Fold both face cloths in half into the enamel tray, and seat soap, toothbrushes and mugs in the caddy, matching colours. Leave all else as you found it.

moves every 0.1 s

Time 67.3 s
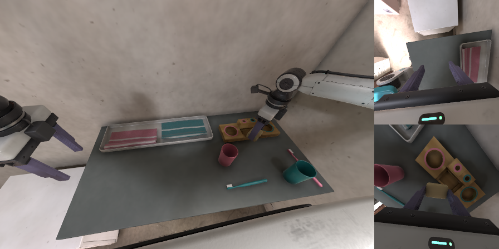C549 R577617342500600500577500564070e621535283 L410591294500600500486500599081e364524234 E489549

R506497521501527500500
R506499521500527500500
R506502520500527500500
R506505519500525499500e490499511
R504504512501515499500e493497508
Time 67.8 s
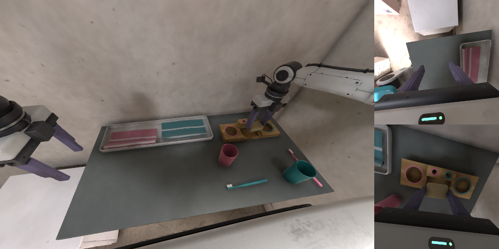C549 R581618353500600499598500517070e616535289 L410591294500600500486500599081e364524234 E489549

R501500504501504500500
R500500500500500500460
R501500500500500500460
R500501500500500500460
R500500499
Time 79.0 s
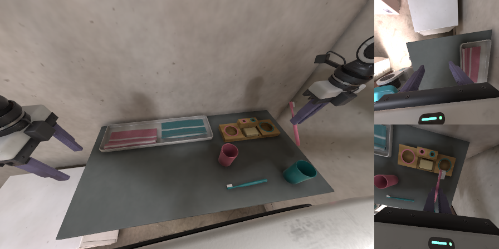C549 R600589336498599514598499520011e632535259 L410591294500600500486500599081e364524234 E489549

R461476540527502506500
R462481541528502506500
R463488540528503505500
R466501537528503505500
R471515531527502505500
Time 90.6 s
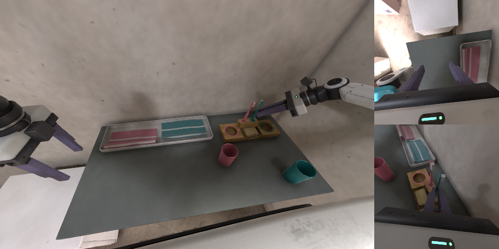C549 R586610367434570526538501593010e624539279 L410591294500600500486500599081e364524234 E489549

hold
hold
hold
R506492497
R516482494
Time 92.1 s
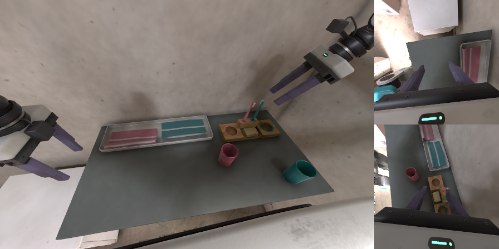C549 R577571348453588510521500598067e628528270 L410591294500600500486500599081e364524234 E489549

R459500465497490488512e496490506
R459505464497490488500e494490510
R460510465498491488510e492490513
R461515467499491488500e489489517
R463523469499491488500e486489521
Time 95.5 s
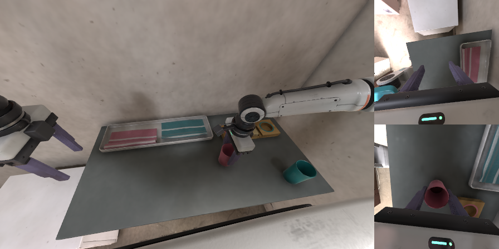C549 R541625316500600500487500599064e608530297 L410591294500600500486500599081e364524234 E489549

R500500500500500500490
R500500500500500500490
R500500500500500500490
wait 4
R504484512
R509469526
R514472537500500500500e502486496
R517481544
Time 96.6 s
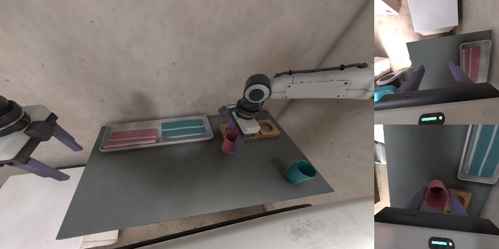C549 R545614329500600500487500599064e609526296 L410591294500600500486500599081e364524234 E489549

R519487548
R519492549
R518501549
R517507545
R511506528
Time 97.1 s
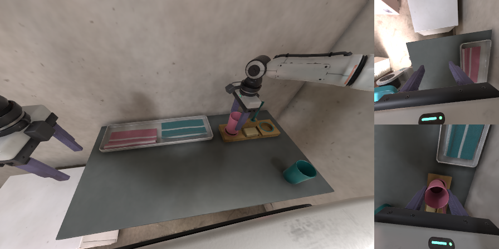C549 R555613354500600499487501599064e604527300 L410591294500600500486500599081e364524234 E489549

hold
hold
hold
R500501500
hold
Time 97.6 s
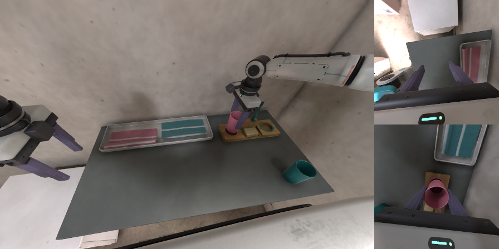C549 R556614355500600500487500599064e604527301 L410591294500600500486500599081e364524234 E489549

R500501500
R500501500
hold
hold
R500507500
R500514500e496501503
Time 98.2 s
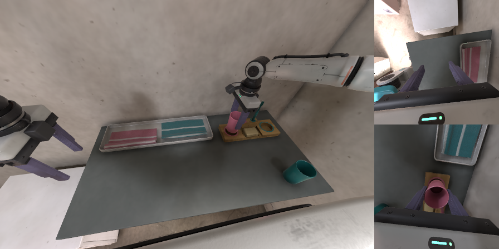C549 R556614355500600500487500599064e604528301 L410591294500600500486500599081e364524234 E489549

R500516500e497504503
R500513500e498504502
R500512500e498504502
R500511500
R500507500
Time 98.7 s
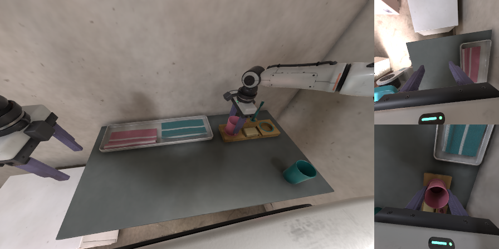C549 R556623355500600500487500599064e602530302 L410591294500600500486500599081e364524234 E489549

hold
hold
R500502500499500500516
hold
hold
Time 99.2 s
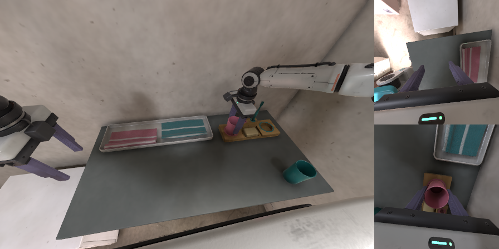C549 R556623355500600500487500599065e602530302 L410591294500600500486500599081e364524234 E489549

hold
R500497500
R500484500
R500469500
R500462499
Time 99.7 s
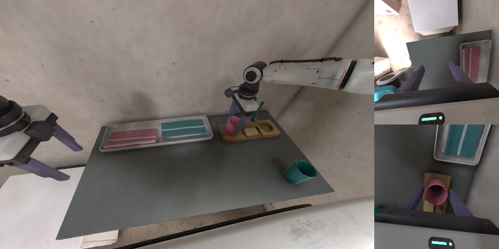C549 R556616355500600500487500599080e603528301 L410591294500600500486500599081e364524234 E489549

R502461497500500501500
R510460489500500502500e516485484
R519461478499500504504e526487474
R527471468499500505500
R533483461499500504506
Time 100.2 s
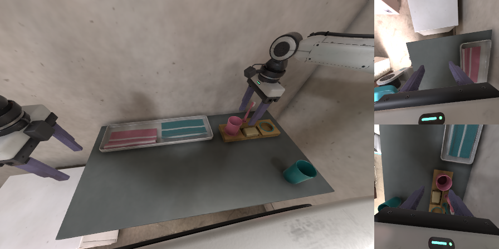C549 R563595346494600500487499599085e615522289 L410591294500600500486500599081e364524234 E489549

R537492458498500504500
R537496457498500504500
R537500457498499504500
R538502457498499504503
R538504457499500504500
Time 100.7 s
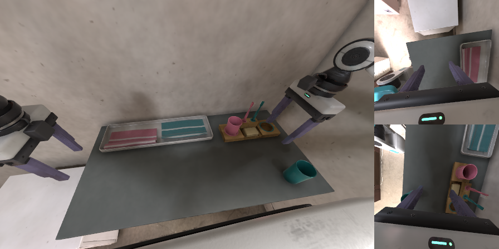C549 R583593323486599499486499599089e632534260 L410591294500600500486500599081e364524234 E489549

R537507457499500504500
R536512458498500504500e503530447
R535519460498500504500e498529449
R528532467498500504500e495522456
R521539475498500503500e494514467
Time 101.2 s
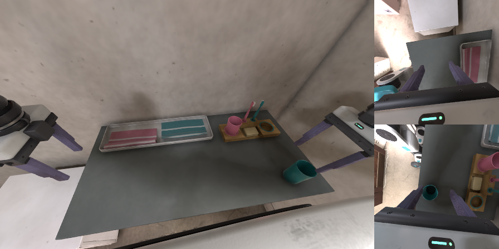C549 R602602301477597498487499599089e633549230 L410591294500600500486500599081e364524234 E489549

R511525487
R504508496
R501501500500500500500
R500500500
hold
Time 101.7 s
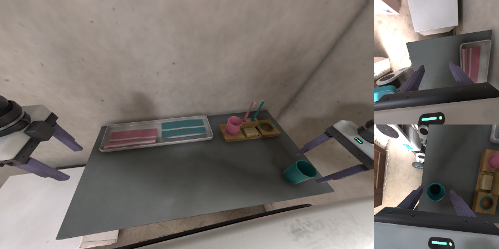C549 R605609297475597497487500599089e632551226 L410591294500600500486500599081e364524234 E489549

hold
hold
hold
R500499500
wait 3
R500517500
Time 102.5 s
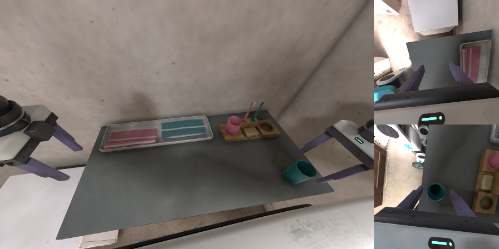C549 R605609297475597497487500599089e632551226 L410591294500600500486500599081e364524234 E489549

R500534500
R500536499e499503500
R500529500
R500516500
hold
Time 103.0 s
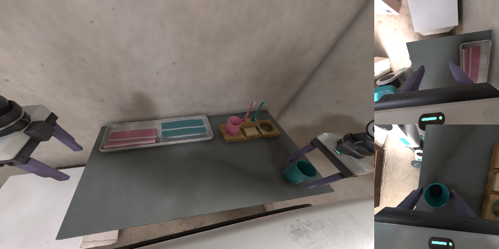C549 R605624297475597496487500599089e632551226 L410591294500600500486500599081e364524234 E489549

hold
hold
R500500500500500500460
R500500500500500500460
R499500500500500500460
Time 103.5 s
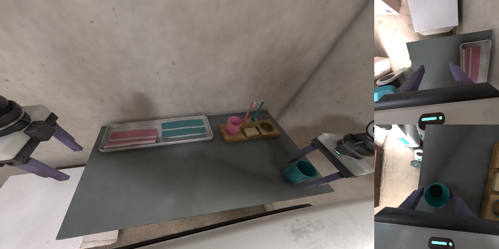C549 R605624297475597497487500599073e632552225 L410591294500600500486500599081e364524234 E489549

R499500500500500500460
R500500500500500500460
R500500500500500500490
R500500500500500500490
R500500500500500500490
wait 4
R500486514
R500474529
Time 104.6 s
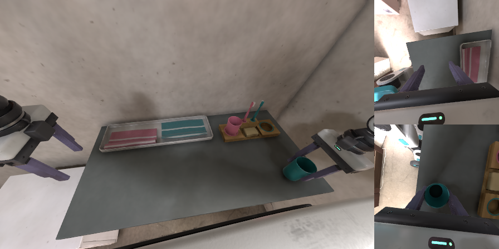C549 R605620302475597497487500599064e632551228 L410591294500600500486500599081e364524234 E489549

R499476540
R499483547
R500488550
R499491552
R499493552
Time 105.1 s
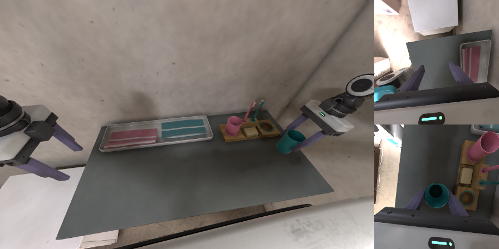C549 R604612328475597496486501599064e633538255 L410591294500600500486500599081e364524234 E489549

R499494552
R499497552
R499500552
R500504551
R501508547
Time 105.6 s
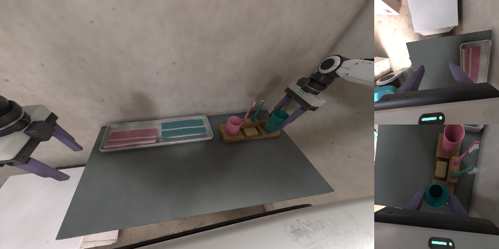C549 R604612357475597496486501599064e620530284 L410591294500600500486500599081e364524234 E489549

R500507529
hold
hold
hold
R501500500
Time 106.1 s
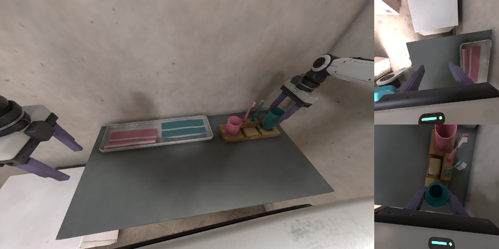C549 R604613362475597497487500599064e615531291 L410591294500600500486500599081e364524234 E489549

hold
R500504500
R500511499
R500515500
R501514500
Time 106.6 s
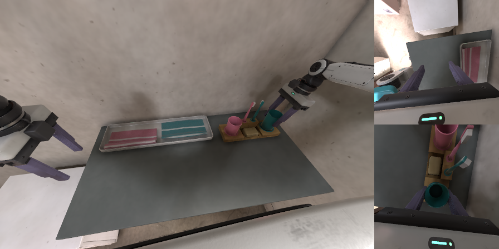C549 R604618362475597497487500599064e614533291 L410591294500600500486500599081e364524234 E489549

R501512500
R500512500
R500510500
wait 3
R500501500500500500516
hold
